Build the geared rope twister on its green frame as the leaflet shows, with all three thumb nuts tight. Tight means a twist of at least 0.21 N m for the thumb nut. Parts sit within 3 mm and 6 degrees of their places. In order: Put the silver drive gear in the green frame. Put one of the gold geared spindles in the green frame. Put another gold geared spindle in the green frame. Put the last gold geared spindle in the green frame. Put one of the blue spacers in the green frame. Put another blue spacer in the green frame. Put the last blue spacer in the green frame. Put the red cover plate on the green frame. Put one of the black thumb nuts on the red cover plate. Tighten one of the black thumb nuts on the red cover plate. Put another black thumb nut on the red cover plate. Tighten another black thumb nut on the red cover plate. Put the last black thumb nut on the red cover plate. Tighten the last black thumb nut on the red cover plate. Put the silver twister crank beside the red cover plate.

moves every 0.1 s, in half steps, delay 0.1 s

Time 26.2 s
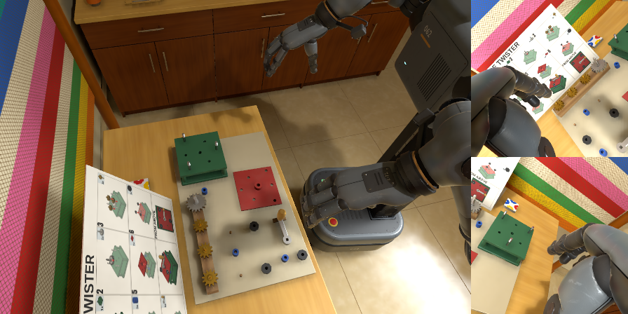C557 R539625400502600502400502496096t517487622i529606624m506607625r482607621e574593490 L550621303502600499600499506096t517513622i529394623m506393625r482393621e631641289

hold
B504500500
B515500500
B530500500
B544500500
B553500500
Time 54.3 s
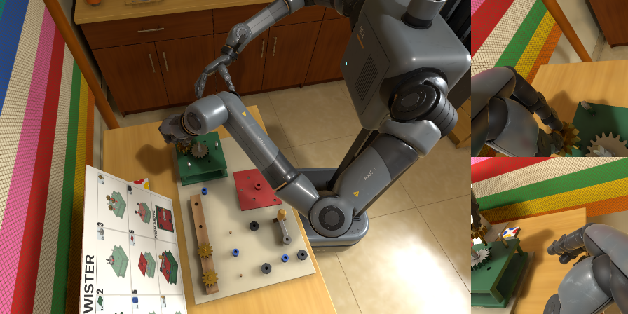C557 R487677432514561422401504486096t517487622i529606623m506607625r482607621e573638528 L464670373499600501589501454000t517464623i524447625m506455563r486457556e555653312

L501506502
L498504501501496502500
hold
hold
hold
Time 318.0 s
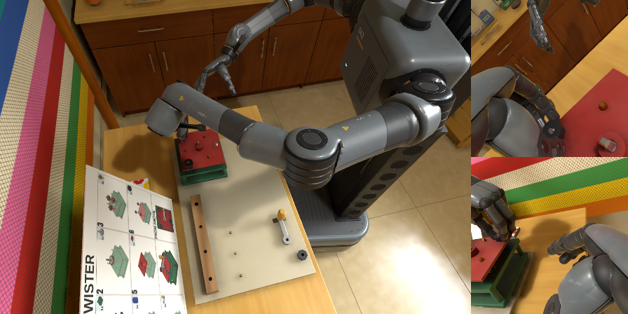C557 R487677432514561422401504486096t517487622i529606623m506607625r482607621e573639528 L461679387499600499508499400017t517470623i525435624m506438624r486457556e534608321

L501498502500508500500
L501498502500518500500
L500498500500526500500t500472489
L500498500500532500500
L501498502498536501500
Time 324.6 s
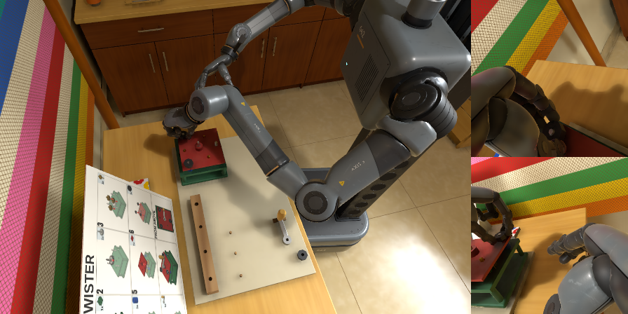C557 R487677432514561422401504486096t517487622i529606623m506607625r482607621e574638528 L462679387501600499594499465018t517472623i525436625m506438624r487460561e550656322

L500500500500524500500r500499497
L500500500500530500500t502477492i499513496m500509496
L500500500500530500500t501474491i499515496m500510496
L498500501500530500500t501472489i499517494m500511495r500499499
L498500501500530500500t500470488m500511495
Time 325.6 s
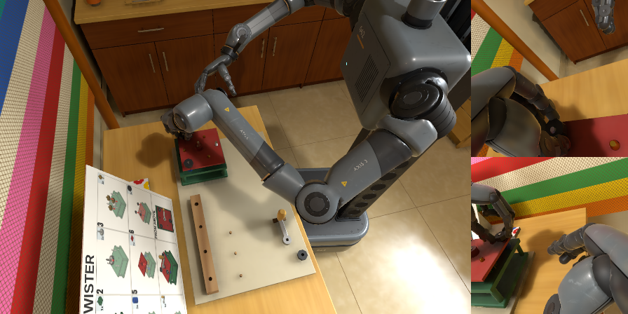C557 R487677432514561422401504486096t517487622i529606623m506607625r482607621e573639528 L461679387500600499563499423016t523470623i525435625m506441623r486457556e548650319

L502500503500532500500t493471489m500509496
L502500503500530500500
L502500503500524500500
L503500505500516500500t492471488
hold
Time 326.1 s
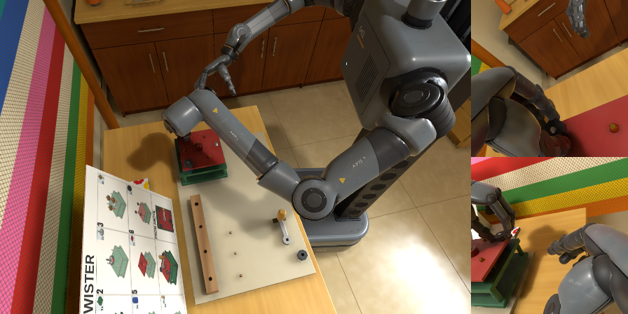C557 R487677432514561422401504486096t517487622i529606623m506607625r482607621e574638528 L460679387499600499546499411015t514469623i525435625m506442623r486457556e545647321

hold
Lt504473489i499519493
hold
L506498506499502498500t502486496i499510497m500503498
Lt499500500i500500501m500500501
L508500505t500501500i500499500m500499500
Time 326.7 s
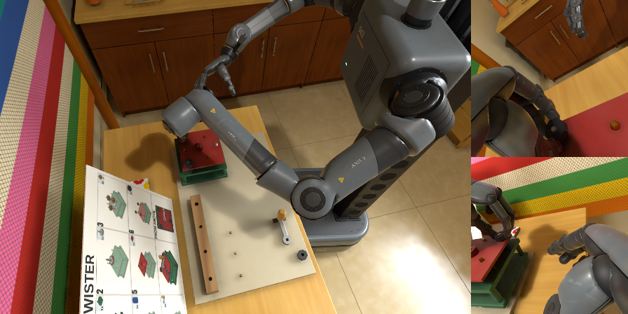C557 R487677432514561422401504486096t517487622i529606623m506607625r482607621e574638528 L460679387500600499545499411016t512470623i525434625m506442623r486457556e545647321

L508500505t500501500i500498500m500499500
Lt500501499i500498499m500498499
Lt500501500i500497500m500497500
Lt502506500i501494500m500490500r500501504
Lt505506501i500496500m500488501r500501505
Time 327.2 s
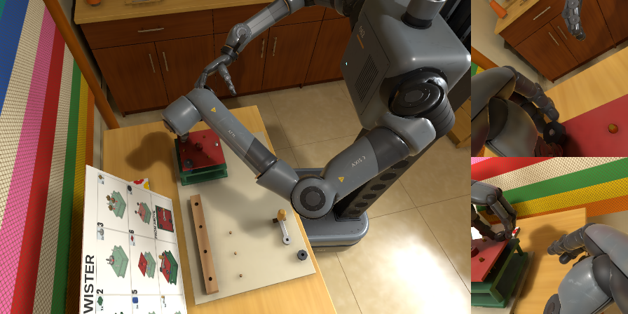C557 R487677432514561422401504486096t517487622i529606623m506607625r482607621e574639528 L461679388500600499544499410025t512474623i526430625m506436624r486458557e545647321

Lt506506501r500501505
Lt503502501m500497501r500501505
Lt501499500r500501505
Lr500501504
L500500500500486500500i500501500m500501500
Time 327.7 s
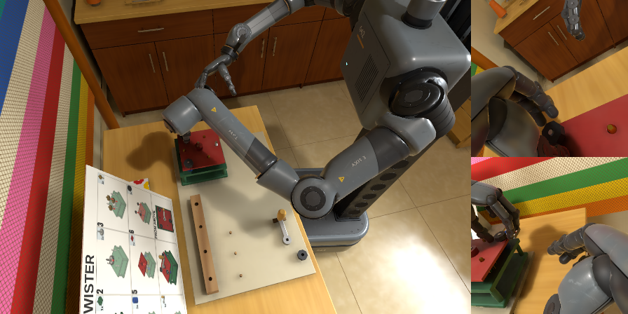C557 R487677432514561422401504486096t517487622i529606623m506607625r482607621e574639528 L461679388500600498544499410034t517478624i526428625m506428625r487459565e545647321

L500500500500458500500
L502500499500438500500r500500501
L500498500500434500500
L501498502501448502500
L501500502501474502500
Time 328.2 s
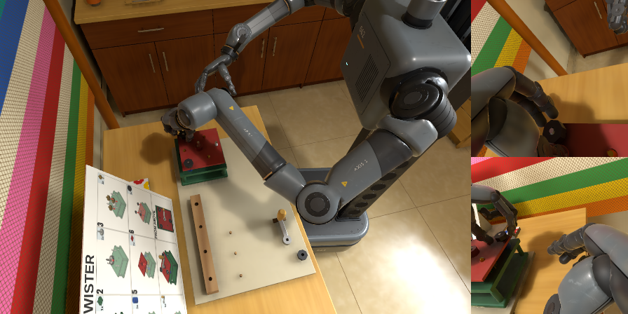C557 R487677432514561422401504486096t517487622i529606623m506607625r482607621e574639528 L462678387501600499580499441033t517478624i526429625m506428625r487460567e549652319

hold
hold
Lt500495500i499506500m500505500
hold
Lt500495500i499506500m500505500
Lt500496500i499506500m500505500
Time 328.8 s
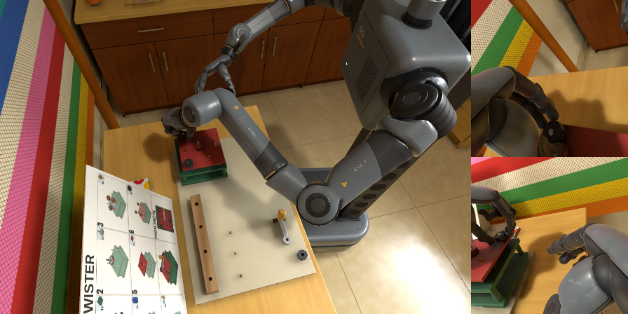C557 R487677432514561422401504486096t517487622i529606623m506607625r482607621e574639528 L462679387500600499582499443025t517474624i525434625m506433625r487460567e550653319

L500500500t500501500i500501500m500505500
Lm500505500
Lt500498500i500503499m500501500
Lt501486497i499510498m500505498r500500499
Lt502477493i499514496m500509495r500500497
Lt502476493i499514496m500510495
Lt503477492i499514495m500511495r500500497
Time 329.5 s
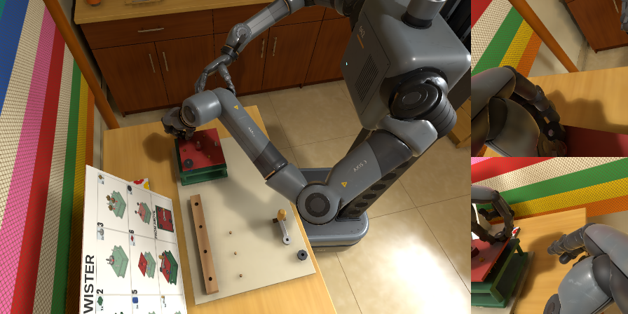C557 R487677432514561422401504486096t517487622i529606623m506607625r482607621e574639528 L462679387500600499582499443018t516472624i525436625m506438624r487460565e550653320

Lt503477492r500500497
L500500500500504500500t503476492i499515495r500500497
L500498500500510500500r500500497
L500498500499518498500t503475491r500500497
L500500500500526500500t503473490i499516494m500511495
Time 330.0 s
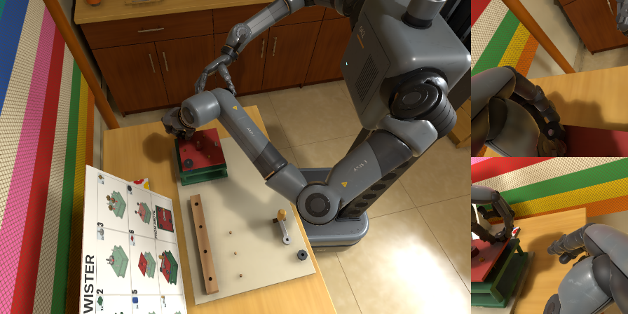C557 R487677432514561422401504486096t517487622i529606623m506607625r482607621e574639528 L462679387501600499578499437018t517472624i525437625m506439624r487460560e549652319

L500500500500530500500t503470489i499518494m500513495r500499497
L501498502500532500500t502469488m500513494
L501500502500532500500i498519493
L503500501500534500500t499469488r500499499
L504498502500534500500
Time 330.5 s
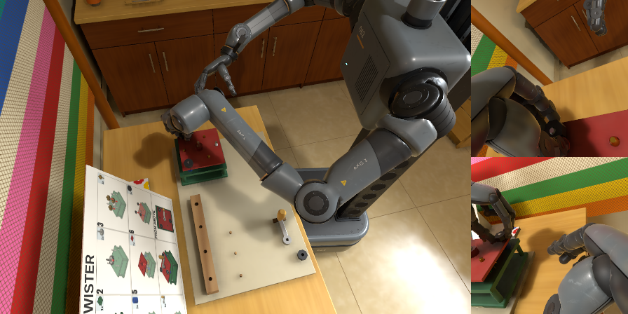C557 R487677432514561422401504486096t517487622i529606623m506607625r482607621e573638528 L461679387500600499557499418017t522471624i525436625m506440624r487458557e547648319

L504498502500534500500t496470488m500511495r500499499
L504498502500534500500
L503498501500534500500t493470488
L503498501500530500500
L500498500500524500500
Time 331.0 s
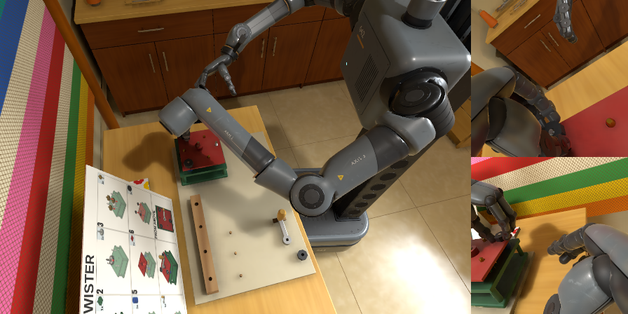C557 R487677432514561422401504486096t517487622i529606623m506607625r482607621e574638528 L461679388500600499531499405016t524471624i525437625m506440624r486457556e543645322

L500498500500516500500t491470488
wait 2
Lt496477492i499514495m500509496
Lt497492498i500505499m500503499
Lt500501500i500499500m500499500
Lt499501500i500499500
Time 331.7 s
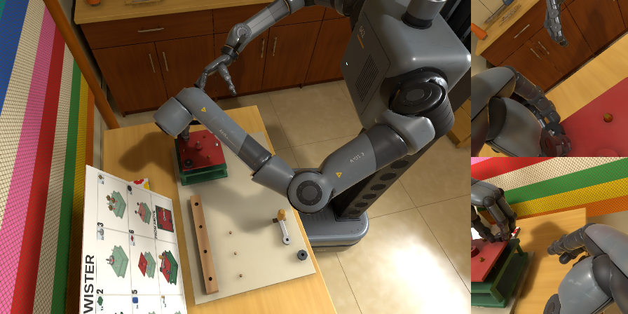C557 R487677432514561422401504486096t517487622i529606623m506607625r482607621e574638528 L461679388499600499526499403017t525471624i525436625m506439624r486457556e542645323

Lt498502500i500499500m500498500
Lt498502500i500498500m500498500
Lt497505500i501494500m500493500r500501502
Lt494507500i501493499m500490500r500501505
Lt494505500i500495499m500492500r500503506
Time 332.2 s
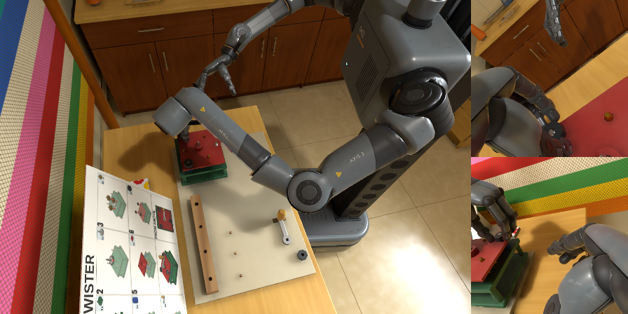C557 R487677432514561422401504486096t517487622i529606623m506607625r482607621e574639528 L461678388499600499525499403027t523476624i525431625m506434624r487458557e542644323

Lt495501499i500498499m500497500r500502506
Lt498499500r500501505
Lt499499500i500501500r500500504
L502498499
L502480499
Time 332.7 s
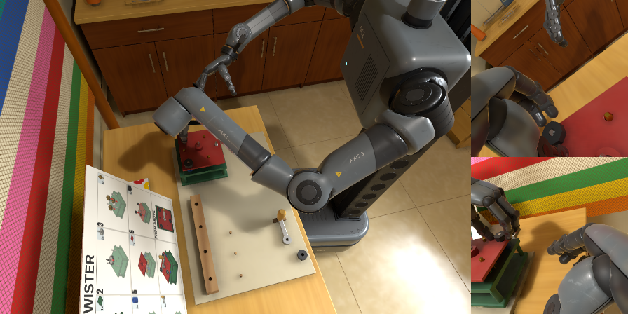C557 R487677432514561422401504486096t517487622i529606623m506607625r482607621e574639528 L461678388499600499525499403034t518479624i526428624m506428624r487460566e542644323

L504460495t499502500i500498500m500498500
L510446489
L521444480m500498500
L532450468t500501500i500499500
L544462456
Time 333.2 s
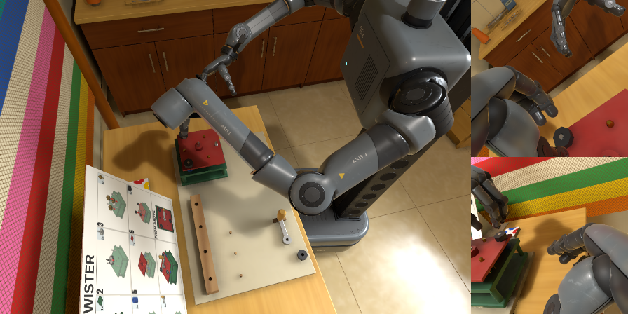C557 R487677432514561422401504486096t517487622i529606623m506607625r482607621e574639528 L464667385499600499525499403037t517480624i526427624m506426624r487460566e543641318

L554474447
L560484442
L563492438
L564500437
L565504438
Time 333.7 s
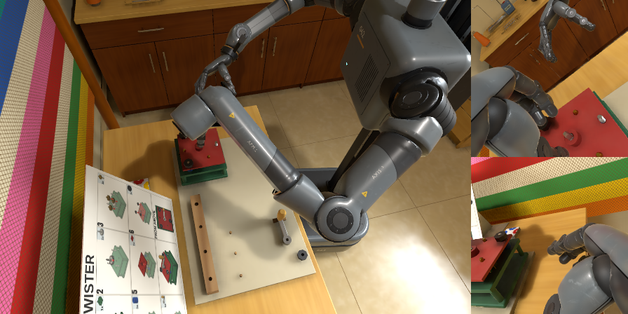C557 R487677432514561422401504486096t517487622i529606623m506607625r482607621e574639528 L479661369499600499525499403038t517480624i526426624m506426624r487460566e558643302

L564508439499500498500
L564510439
L564510439
L565512438
L564514437
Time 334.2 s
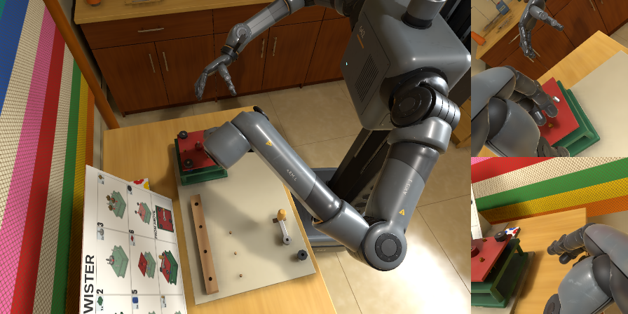C557 R487677432514561422401504486096t517487622i529606623m506607625r482607621e574639528 L496663353499600498525499403038t517480624i526426624m506426624r487460566e578642290

L564514437
L563514438
L563514438
L564514437
L565514438
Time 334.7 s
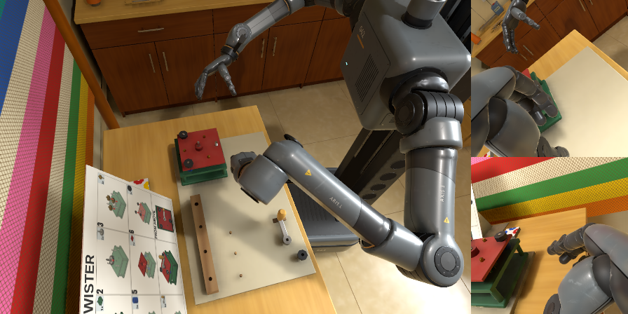C557 R487677432514561422401504486096t517487622i529606623m506607625r482607621e574639528 L513667336499600499525499403038t517480624i526426624m506426624r487460566e601641285

L565514438501498497500
L564512437
L564512437
L563516438499500498500
L561520439
